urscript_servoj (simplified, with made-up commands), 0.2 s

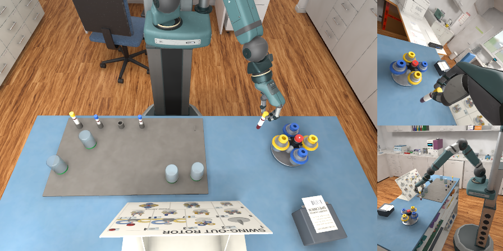R joints -35 32 101 7 0, 556 370 234, 4 3 -100, 81 58 5, 10, tips 15 33 124, 21 56 126, 4 59 125. Torso joints 748. Base. Camera 1039 51 862, -56 5 -83, 2 100 4
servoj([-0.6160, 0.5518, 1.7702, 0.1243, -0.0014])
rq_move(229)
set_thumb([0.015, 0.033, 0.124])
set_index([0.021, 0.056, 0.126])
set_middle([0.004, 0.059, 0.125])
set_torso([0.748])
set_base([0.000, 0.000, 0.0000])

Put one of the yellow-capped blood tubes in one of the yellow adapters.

servoj([-0.6802, 0.6431, 1.6050, 0.1857, 0.0010])
rq_move(255)
set_thumb([0.016, 0.042, 0.121])
set_index([0.020, 0.050, 0.123])
set_middle([0.004, 0.055, 0.123])
set_base([0.000, 0.000, 0.0002])
